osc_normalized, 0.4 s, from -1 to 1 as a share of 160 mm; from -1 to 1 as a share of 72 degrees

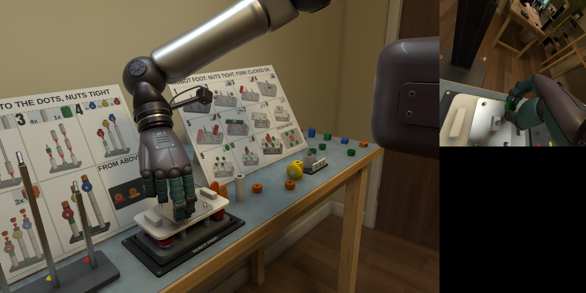R 431 160 78, 1 0 -100, -94 35 0, 13, tips 15 33 124, 24 61 124, 6 62 124, -11 43 56, -22 42 51. Base. Camera 51 398 329, 71 -63 -31, -68 -74 -6

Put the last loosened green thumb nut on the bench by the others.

[-0.004, 0.000, 0.028, 0.003, -0.003, 0.015, 1.00, 0.002, -0.019, 0.008, 0.001, 0.011, 0.004, 0.001, 0.007, 0.002, 0.000, 0.000, 0.000, 0.000, 0.000, 0.000, 0.000, 0.000, 0.000]
